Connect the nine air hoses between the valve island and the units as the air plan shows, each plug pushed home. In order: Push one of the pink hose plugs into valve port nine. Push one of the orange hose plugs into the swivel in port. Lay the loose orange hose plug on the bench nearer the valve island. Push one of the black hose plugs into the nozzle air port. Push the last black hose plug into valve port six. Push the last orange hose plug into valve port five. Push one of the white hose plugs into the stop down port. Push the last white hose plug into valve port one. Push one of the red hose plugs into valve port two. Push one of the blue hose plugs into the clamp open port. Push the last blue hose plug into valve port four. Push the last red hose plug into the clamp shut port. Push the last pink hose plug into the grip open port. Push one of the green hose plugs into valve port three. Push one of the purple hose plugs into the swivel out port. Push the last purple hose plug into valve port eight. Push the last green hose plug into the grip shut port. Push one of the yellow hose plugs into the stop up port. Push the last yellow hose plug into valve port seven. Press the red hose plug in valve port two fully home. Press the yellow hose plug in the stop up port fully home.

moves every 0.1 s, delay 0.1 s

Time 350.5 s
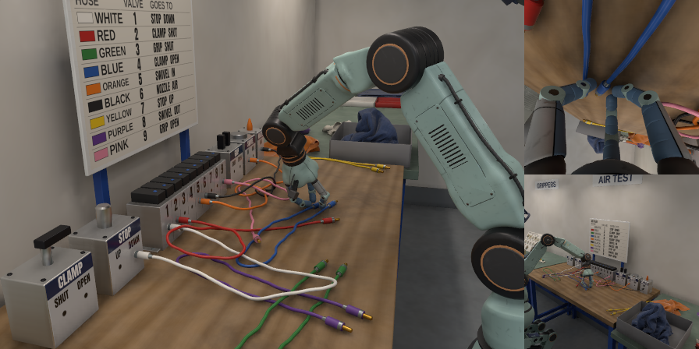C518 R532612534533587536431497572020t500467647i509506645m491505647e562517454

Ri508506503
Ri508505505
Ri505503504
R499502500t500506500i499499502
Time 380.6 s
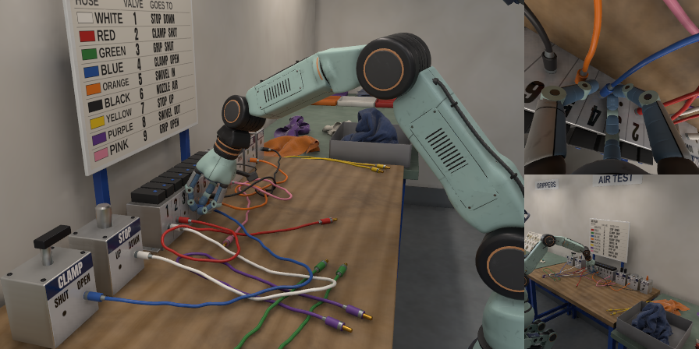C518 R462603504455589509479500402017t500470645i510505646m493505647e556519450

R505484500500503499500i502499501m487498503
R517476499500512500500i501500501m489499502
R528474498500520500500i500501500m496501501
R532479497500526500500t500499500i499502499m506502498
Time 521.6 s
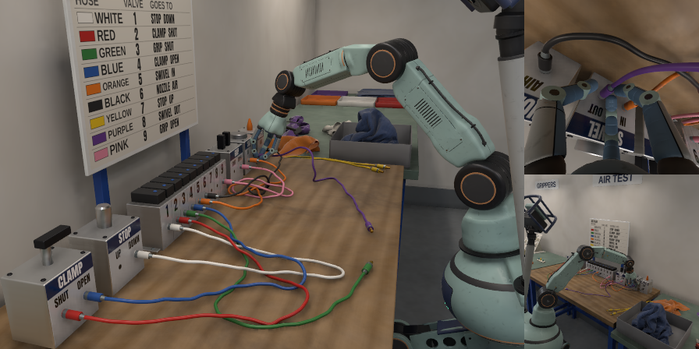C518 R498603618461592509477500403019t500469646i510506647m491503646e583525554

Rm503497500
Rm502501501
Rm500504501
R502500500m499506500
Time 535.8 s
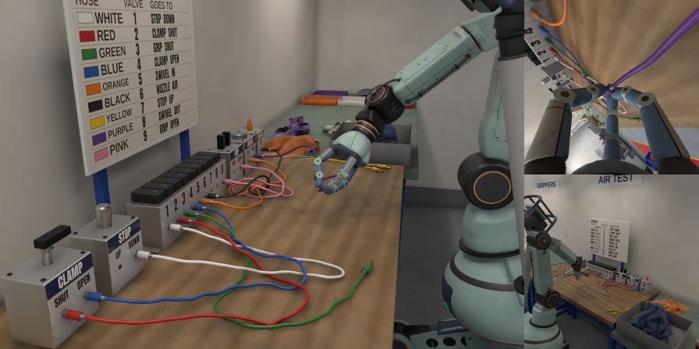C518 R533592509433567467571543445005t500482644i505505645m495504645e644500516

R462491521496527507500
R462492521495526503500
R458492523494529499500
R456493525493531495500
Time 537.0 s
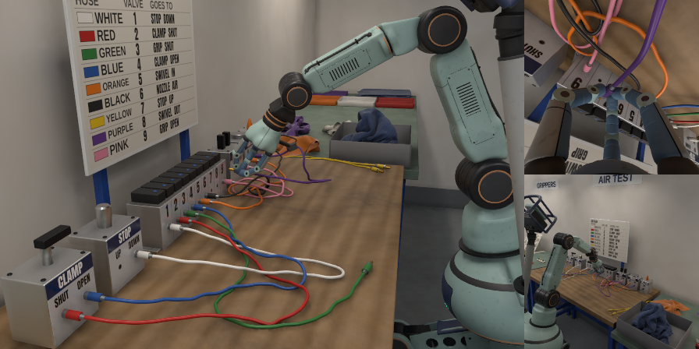C518 R484595540451586514478504403005t500482645i505505645m495504645e595509524

R491526509494505494500
R498518504498502497500
R501508500
hold
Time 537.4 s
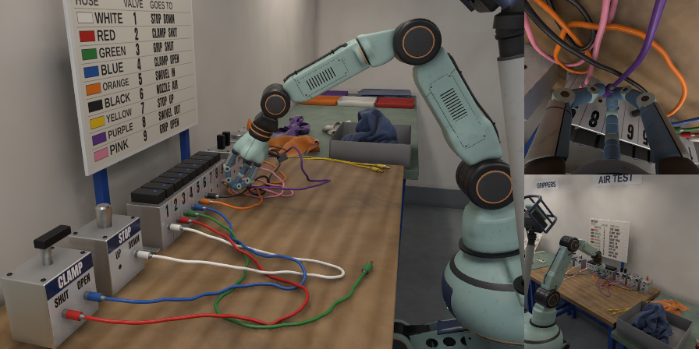C518 R482603542457589512473500404005t500482645i505505645m495504645e588513526

R500500500
R500500500500500499500
hold
hold
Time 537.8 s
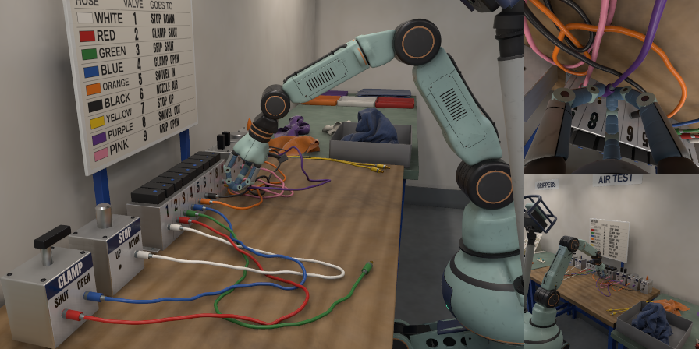C518 R482603542458590512473500404005t500482645i505505645m495504645e588513526

hold
R496500500501498501500
R493499499501497502500
R492499499500498502500
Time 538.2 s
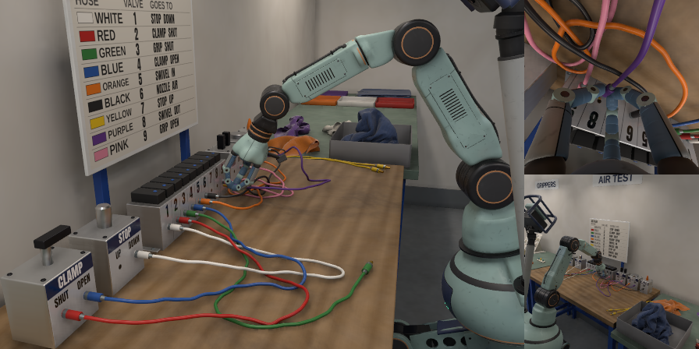C518 R480603542456589512475500403005t500482645i505505645m495504645e587513526

R493500500500499502500
R494501501
R495501501
R496502500
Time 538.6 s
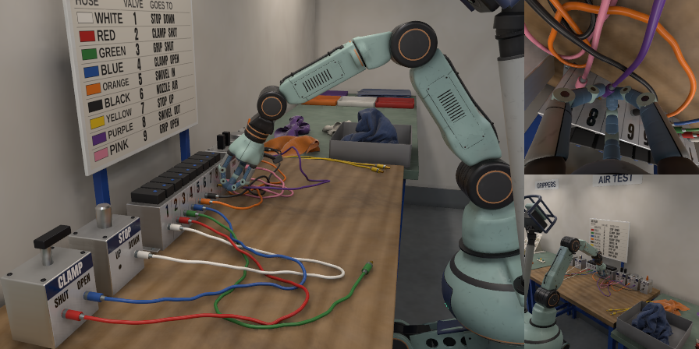C518 R478603542455588511476500403005t500482645i505505645m495504645e586514526

R496502500
R495501501
R495500501t500520489i476484478m525485478
hold
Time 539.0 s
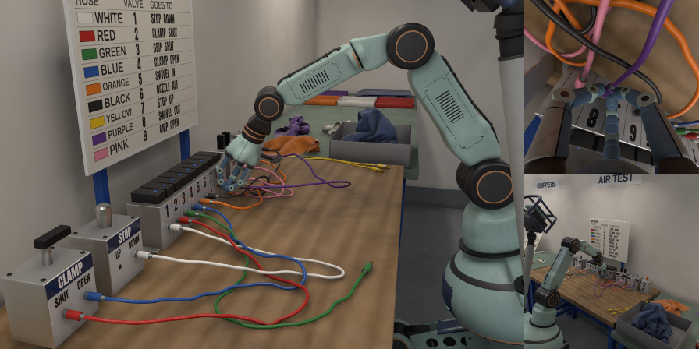C518 R476604542455588511476500403005t500482645i505505645m495504645e584515526

Rt500523487i473482475m528483475
R498501500t500526485i470481471m531482471
Rt500527483i469480468m532481468
hold
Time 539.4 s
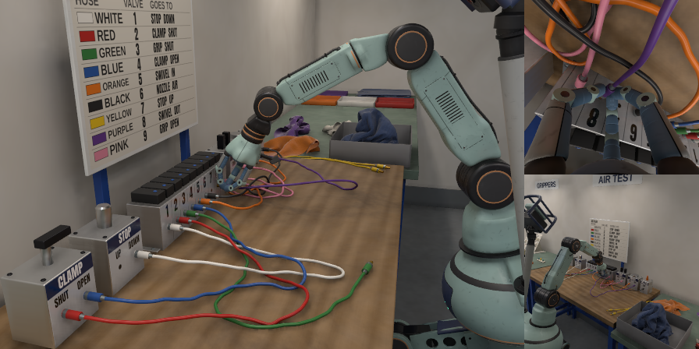C518 R476604542455588511476500403005t500482645i505505645m495504645e584515526

R496501501t500526484
R495501501
R495501501
hold
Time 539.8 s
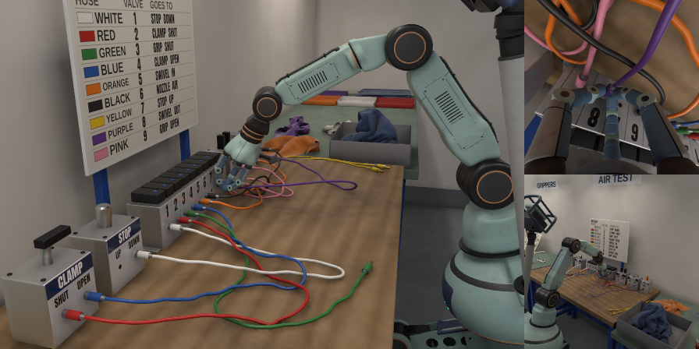C518 R475604543455588511476500403004t500482644i505505645m495504645e583516526

hold
hold
R494500502
R491500503
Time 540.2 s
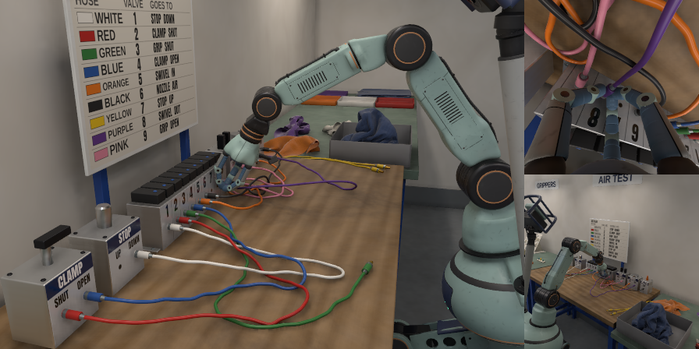C518 R475604543455589511476500403004t500482644i505505645m496504645e583516526

R489500503500499500500
R487501503
R487501503
R487502503
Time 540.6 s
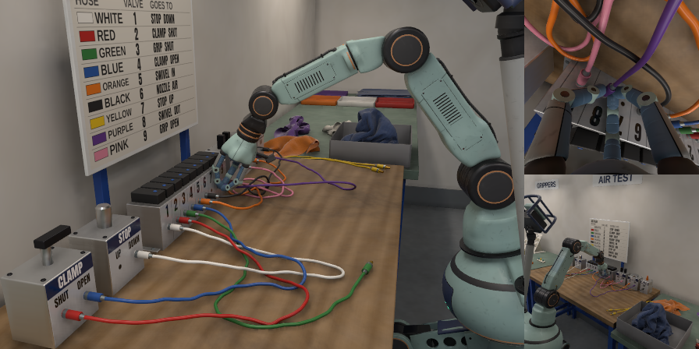C518 R474603543455589511477500403004t500483644i507505645m498504644e581517527

hold
Rm528481469
R492502502
R495502501
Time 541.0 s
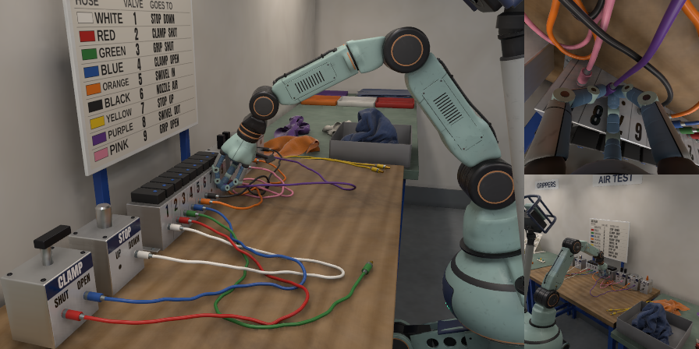C518 R473603543454588511477500403004t500483644i508505646m499504644e582517527

hold
R495502501
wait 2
R496502500
R498502500
hold
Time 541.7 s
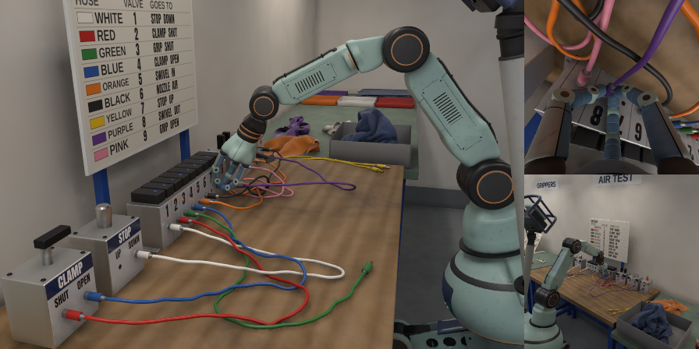C518 R473603543454588511477500403004t500483644i508505646m498504644e582517527

R498502500
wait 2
Rt500492499i500499500m492505504
Rt500487498i503501501m487508506
Rt500488497m483511507
Rt500485499m482512507
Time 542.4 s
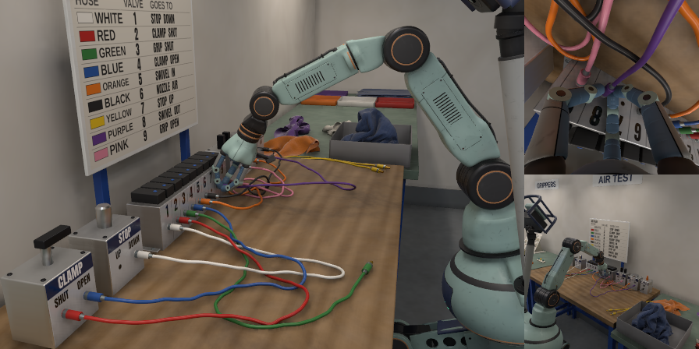C518 R474603543454588511477500403013t500475642i510506647m496505646e582517527

Rt500495502m481511507
Rt500500502i499498499m480509506
Rt500506503i499497499m480505505
Rt500507502i499496499m480502504
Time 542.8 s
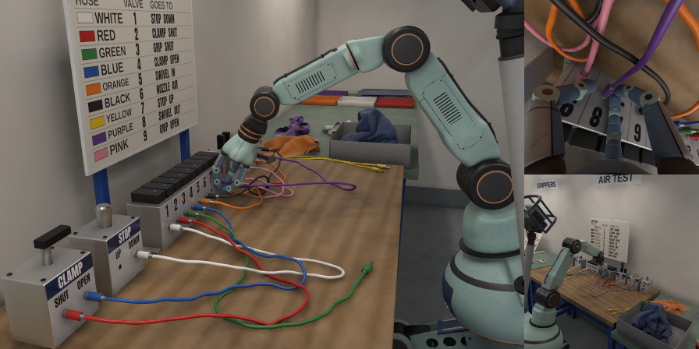C518 R474604543454588511477500403021t500468643i510507647m494510648e582517527

Rt500503501i500496499m481499503
R496500500t500499500i500496500m481497503
Ri501497500m481496503
Rm480496504
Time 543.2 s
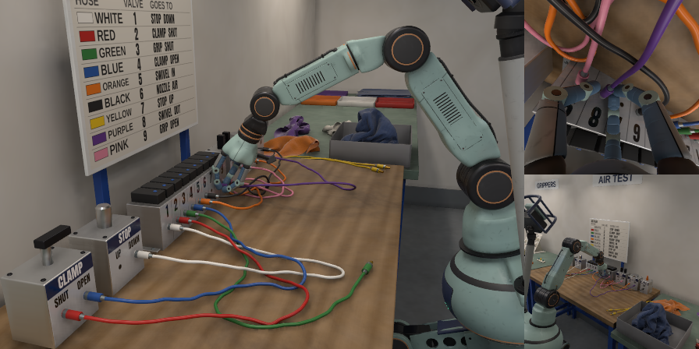C518 R474604543454588511477500403016t500472645i510504646m494507646e582517526

R497498501i502500500m480497505
R500492500i502502501
R504484495500502500500i502504501m481499506
R513478483500506500500i500503500m484501505
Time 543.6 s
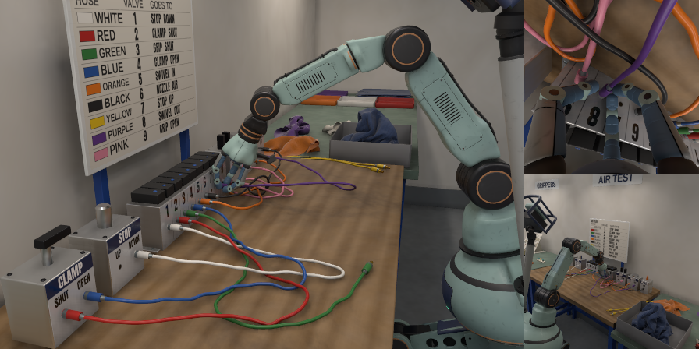C518 R475602542455588511477500403019t500471644i511505647m490504648e584515526

R522477472500511500500i499501500m493506503
R526481465499515500500t500498500m508504498
R527486463499518499500t500497502i499499500m513501496
R526491462500520499500t500497502m511498496
